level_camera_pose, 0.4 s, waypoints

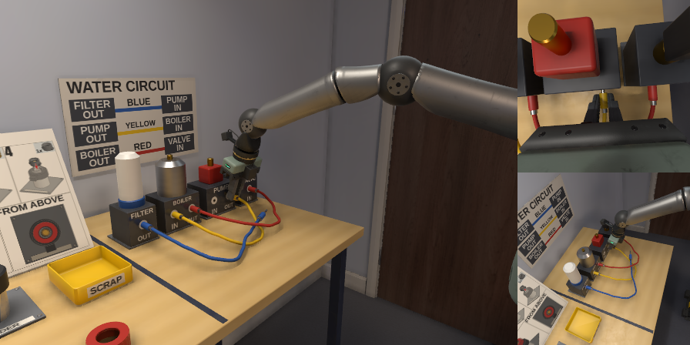R -72 328 969, -26 94 22, 66 0 75, 14. Camera 386, 0 26 97, 100 0 0
R482582492474594522566500575014

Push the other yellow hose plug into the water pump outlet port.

R479582495473594523566500575000
